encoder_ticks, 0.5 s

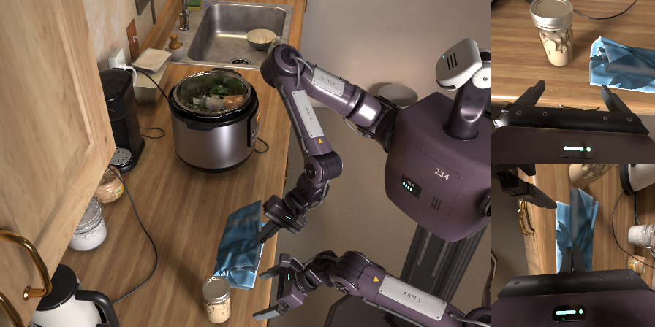R joints -50 139 45 136 -70 -29 127, 463 -233 991, 61 -22 -76, 57 -54 61, 2. L joints 73 23 -85 98 -40 -33 96, 560 -109 953, 54 -51 -67, -71 -70 -3, 110. Torso joints 726. Camera 1033 453 2079, -44 -59 -67, -80 60 0
1478,3634,2565,3593,1249,1716,3488,2,2881,2312,1076,3158,1594,1675,3138,110,726

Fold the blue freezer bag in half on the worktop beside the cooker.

1480,3634,2566,3595,1247,1717,3489,1,2879,2243,1054,3051,1636,1701,3101,110,726
